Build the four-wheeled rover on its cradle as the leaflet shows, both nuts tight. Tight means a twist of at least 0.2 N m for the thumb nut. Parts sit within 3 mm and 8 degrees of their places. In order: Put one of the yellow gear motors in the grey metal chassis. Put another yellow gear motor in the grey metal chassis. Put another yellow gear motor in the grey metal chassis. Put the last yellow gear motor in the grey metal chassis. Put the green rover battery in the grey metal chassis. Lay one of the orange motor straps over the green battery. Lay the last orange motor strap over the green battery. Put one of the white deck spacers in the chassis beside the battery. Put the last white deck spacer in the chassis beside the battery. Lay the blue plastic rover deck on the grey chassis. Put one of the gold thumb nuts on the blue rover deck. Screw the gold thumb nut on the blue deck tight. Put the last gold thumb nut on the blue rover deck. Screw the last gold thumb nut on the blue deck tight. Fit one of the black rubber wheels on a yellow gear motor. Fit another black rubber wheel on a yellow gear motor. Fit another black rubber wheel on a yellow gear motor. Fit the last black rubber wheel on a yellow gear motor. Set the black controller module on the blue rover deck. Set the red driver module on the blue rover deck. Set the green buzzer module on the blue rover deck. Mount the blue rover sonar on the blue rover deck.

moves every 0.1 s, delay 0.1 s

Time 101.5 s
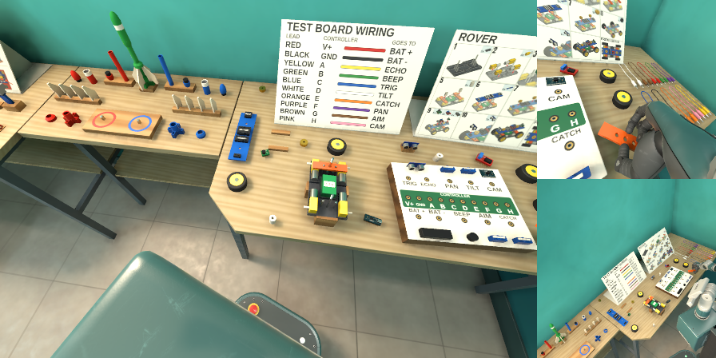C559 R664637293485596523581499558009t518530607i519562608m507545563r490542556l478541551e616566198 E528558

R436477511500489501500
R435479511499488501500
R435481512499487501500
R435482512500487501500
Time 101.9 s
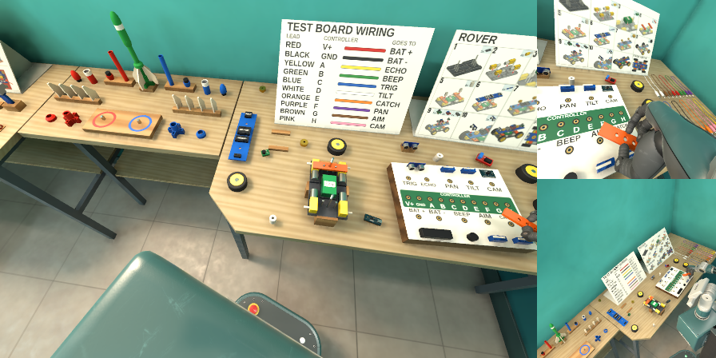C559 R637627297482596519571499571009t518530607i519562608m507545563r490543556l478542551e615562191 E528558

R434483512500487501500
R434484511500487501500
R434486511500486501500e503500511
R434487511500486500500e504500516
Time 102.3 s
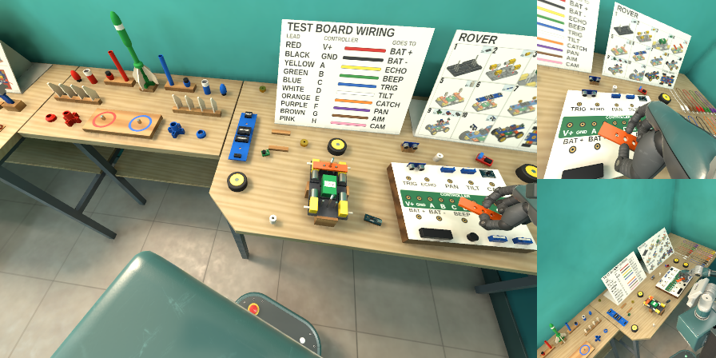C559 R610620302478596515556500583009t518530607i519562608m507545563r490543556l478542551e615562191 E528558

R434487512499487500500
R434489511499487500500
R434490511500487501500
R434491511500488501500
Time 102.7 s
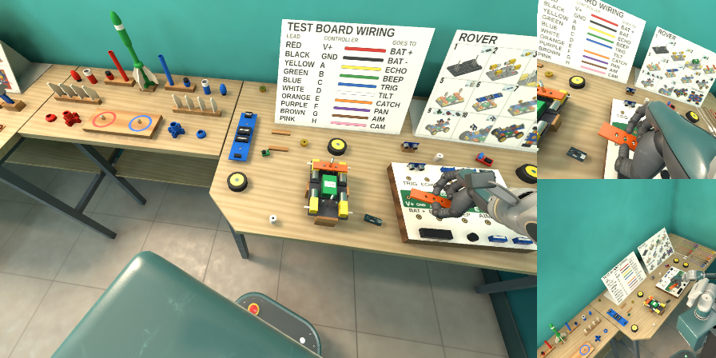C559 R582615306476596510539500592009t518530607i519562608m507545563r490543556l478542551e617564201 E528558

R434493512500488500500
R433496512500489500500e498512550
R433498511500490500500e494512554
R437504510500490500500e489515553
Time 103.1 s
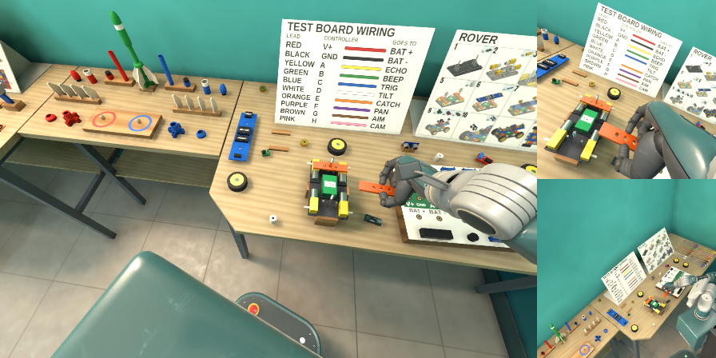C559 R554613311474596506523500597009t518530607i519562608m507545563r490543556l478542551e617569219 E528558

R448516508500492500500
R463523506500494500500
R481519502
R494510500
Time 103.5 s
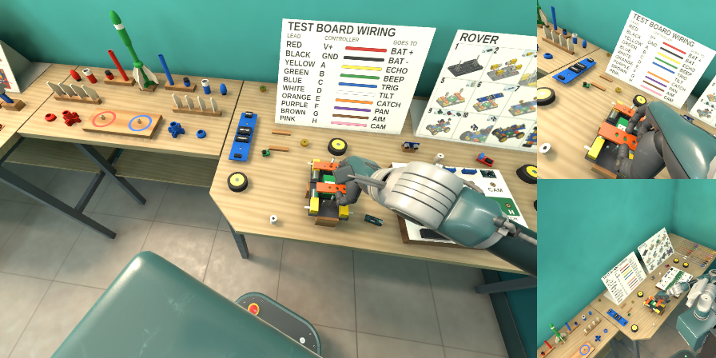C559 R534620314474596502512501599009t518530607i519562608m507545563r490543556l478542551e612577238 E528558

R499504499
hold
R499500500
hold
hold
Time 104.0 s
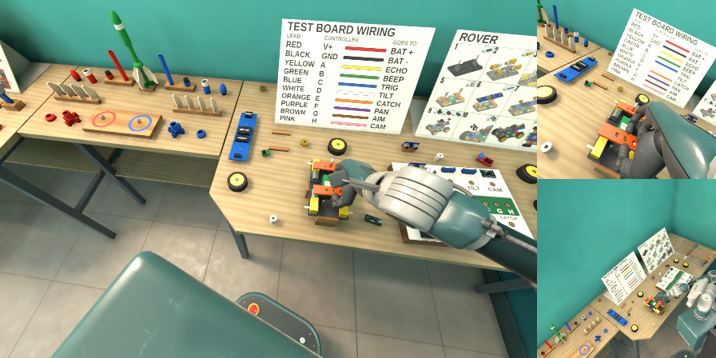C559 R534622314474596503512501599009t518530607i519562608m507545563r490543556l478542551e611579239 E528558

hold
R500500500
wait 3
R499500499
R499501498499501501500
R499502497499502502500
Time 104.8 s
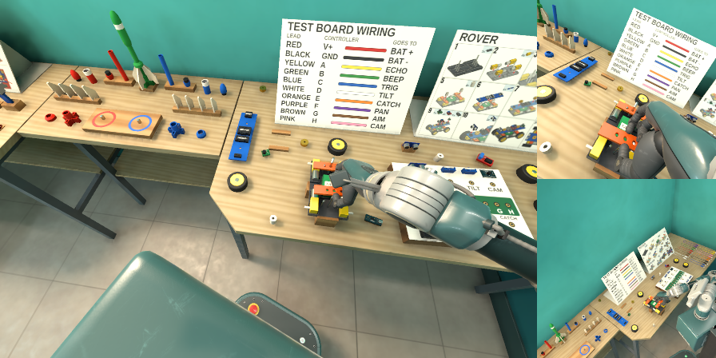C559 R535622314473596503512501599009t518530607i519562608m507545563r490543556l478542551e611579238 E528558

R500503497499502502500
R500503497499502502500
R500504498
R499505499
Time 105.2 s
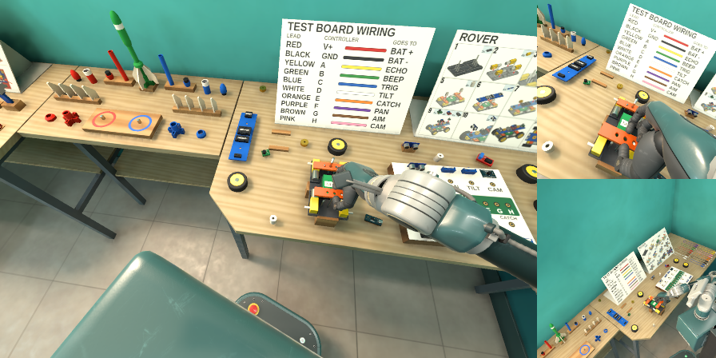C559 R535623313470596502515503599009t518530607i519562608m507545563r490543556l478542551e612580237 E528558

R499505500
R498505500
R498505500
R499505499
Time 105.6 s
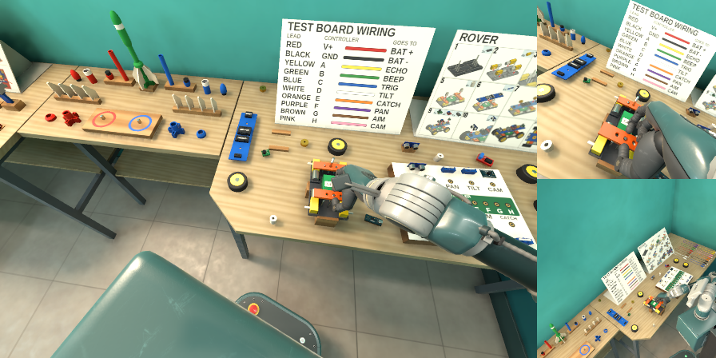C559 R535625313470596502515503599009t518530607i519562608m507545563r490543556l478542551e611581236 E528558

R499505499
R499505500
R499505500
R499505500
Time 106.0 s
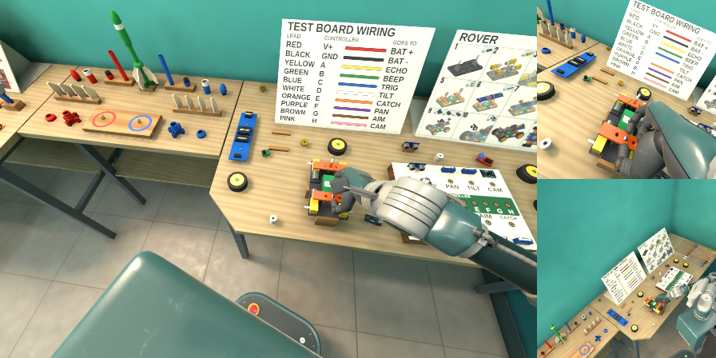C559 R535628313470596502515503599009t518530607i519562608m507545563r490543556l478542551e611582236 E528558

R499505500
R499505500
R499505499
R499505499
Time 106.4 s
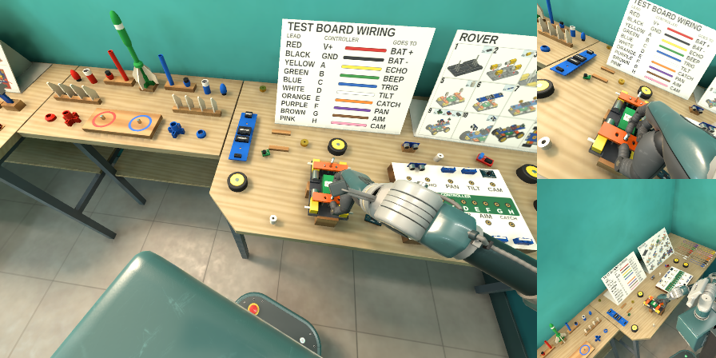C559 R535630313470596502515503599009t518530607i519562608m507545563r490543556l478542551e611583235 E528558

R499505499
R499505500
R499505500
R499505500
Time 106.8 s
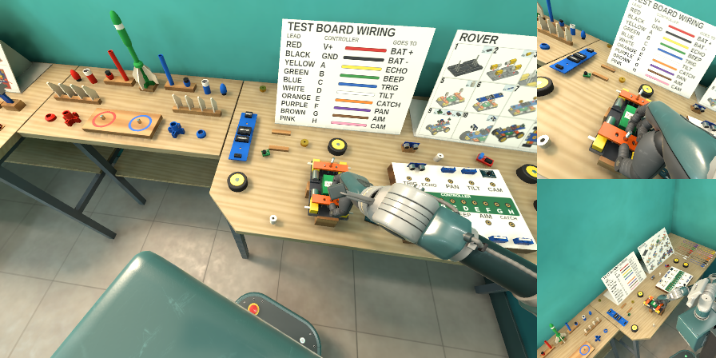C559 R535632313470595502515503599009t518530607i519562608m507545563r490543556l478542551e610584235 E528558

R499505499
R499505499e500498500
R499505500
R499504500
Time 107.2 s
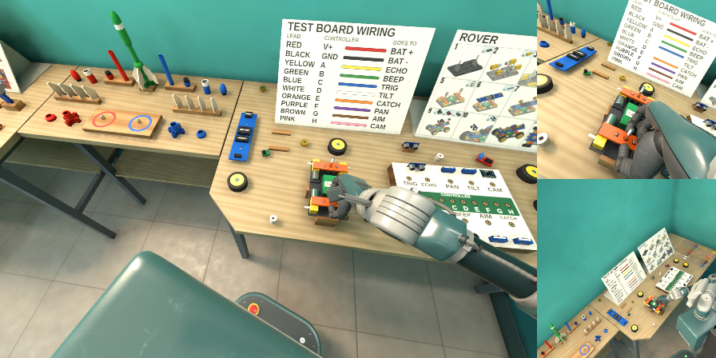C559 R535635313470596502515503599009t518530607i519562608m507545563r490543556l478542551e610585235 E528558

R499500500
hold
hold
R499500499
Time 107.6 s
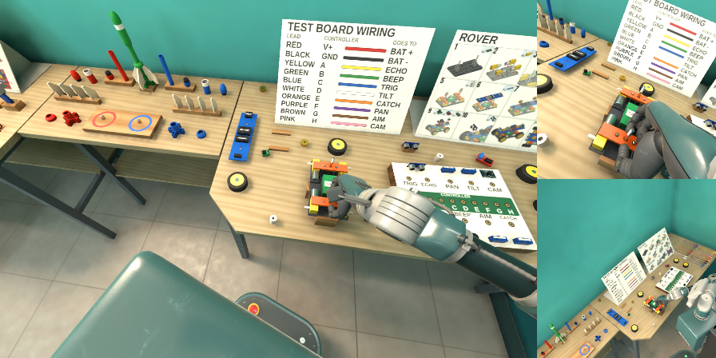C559 R535635313470596502515503599009t518530607i519562608m507545563r490543556l478542551e610585235 E528558

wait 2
Rt500504497i500493497
Rt500502499i500497499
Rt500499500i501500500
Ri501501500
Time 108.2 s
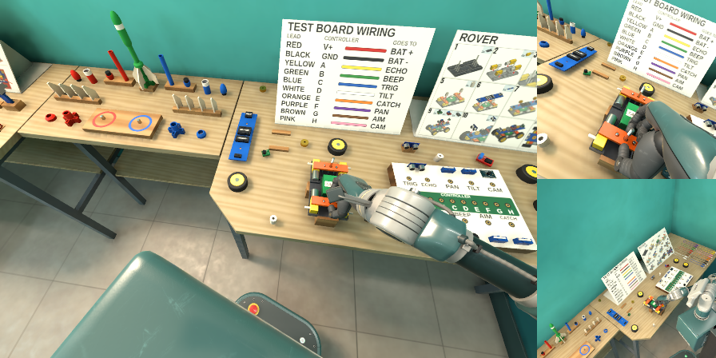C559 R535635313470596502515503599009t518530607i518562608m507545563r490543556l478542551e610585235 E528558

Rt500498500i500502500
Rt500497500i500503500
Rt499496500i499505500
Ri498507500m500499505r500498504l501498503
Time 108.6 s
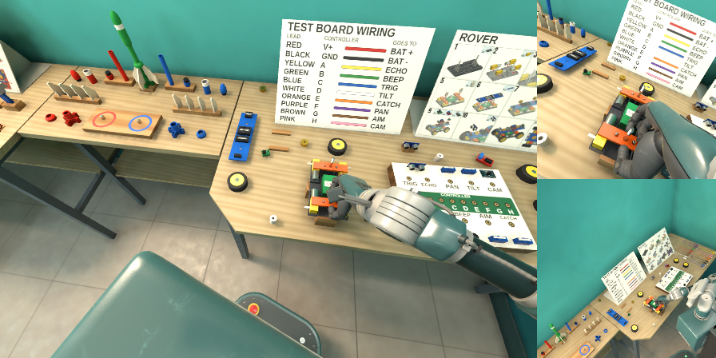C559 R535635313470596502515503599013t518527607i519564608m507545563r490543556l478542551e610585235 E528558

Ri498507500m500498507l500499503
Ri498506500m500499507r500498507l500498505
R499500500m500500506r500500504l500499503
Rr500500504
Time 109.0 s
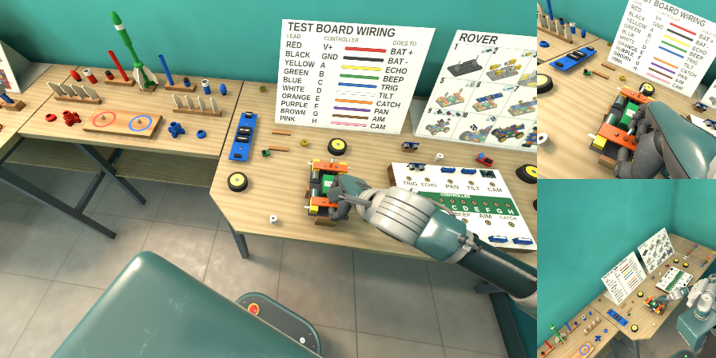C559 R535635313470596502515503599017t517525607i517570607m507543571r490541562l478540556e610585235 E528558

Ri499503501l501500502
R499496500m500500501r500500502
R499490500i499503502r500500502
R498484500i499501501r500499501l500500502
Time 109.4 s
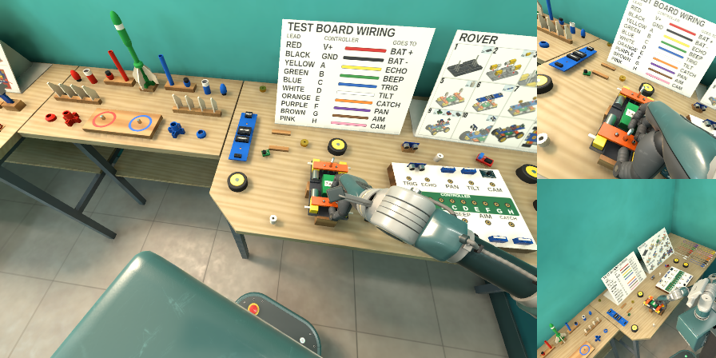C559 R535634313471596502515503599018t517524607i517572607m507543574r490541565l479540558e610585235 E528558

R498480500i500498500r500499501
R498483500i501497499
R499488500
R499494499
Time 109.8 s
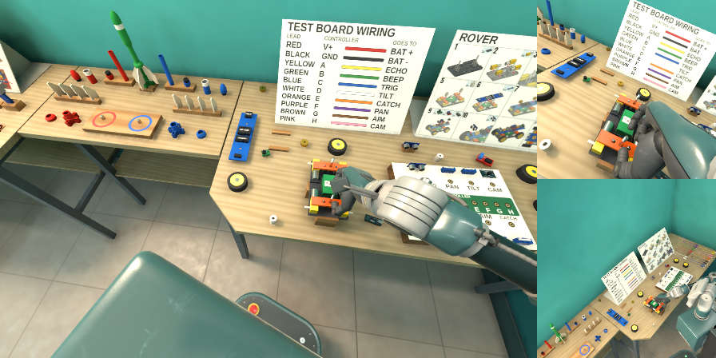C559 R535626313470596502515503599018t517524607i517571608m507543574r490540566l479539560e611582236 E528558

Ri500499500
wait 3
Rt500499502i499502504
Rt501492510i498511512
Rt501479516i498524516
